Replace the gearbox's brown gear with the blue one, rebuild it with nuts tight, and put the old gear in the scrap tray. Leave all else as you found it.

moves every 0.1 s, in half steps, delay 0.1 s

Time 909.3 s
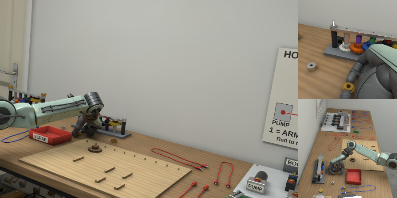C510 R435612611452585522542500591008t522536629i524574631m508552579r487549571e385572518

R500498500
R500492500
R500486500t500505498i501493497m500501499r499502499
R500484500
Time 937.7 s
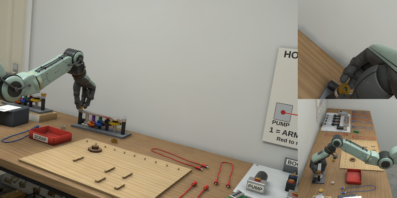C510 R429585647500600500540500591024t519533649i531577650m508575650r486552567e379556548

R500498500t500499500i500503500r500497508
R499498502m500501500r500499507
R493498517r500500505
R488498534500498500500t500501500
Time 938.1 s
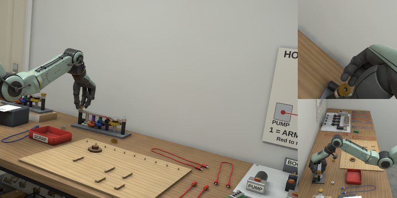C510 R429585647500600500541500591031t519531649i531580650m508581650r486548577e379556548

R493498537r500500502
R502498533500498500500
R514498528500496500500t500506499
R522498521t499508499
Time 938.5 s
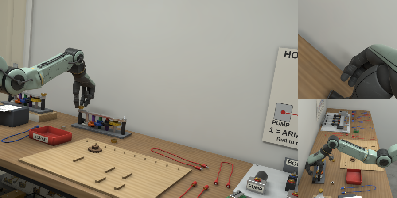C510 R428585655499600499539501592035t521526649i531580650m508581650r486549579e379551553

R528498511501498498500
R531500501t496505499
R529500489503498499500t495502499
R522500480502496501500t497499500
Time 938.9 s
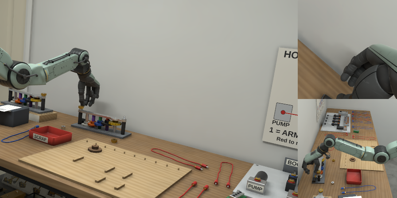C510 R434585657500600499537501593027t520535648i531580650m508581650r486549579e382545556

R512500474500496500500t499496501
R501502473
R491502475500498500500t501495501
R480502478t502492501
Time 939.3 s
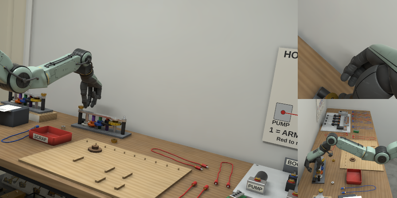C510 R436584652500600500536500593024t517537648i531580650m508581650r486549579e384548552

R474502486500498500500t503491501
R468502496499496502500t505492502
R467502510t507495501
R472502521498498499500t507499501
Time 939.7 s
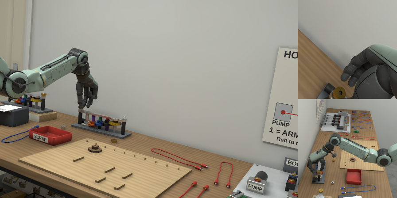C510 R431584649500600500533500594035t516527649i531580650m508581650r486549579e381553550

R483502527500498500500t506503500
R494500528500498500500t504507500
R506500526500498500500t501508499
R517498523500496500500t499507499
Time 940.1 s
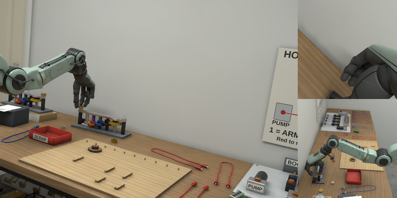C510 R428585655500600500532501595035t524527650i531580650m508581650r486549579e380550553

R525500513t497505499
R528500504503498499500t496504499
R528500490t494502499
R523500483500498500500t494499500
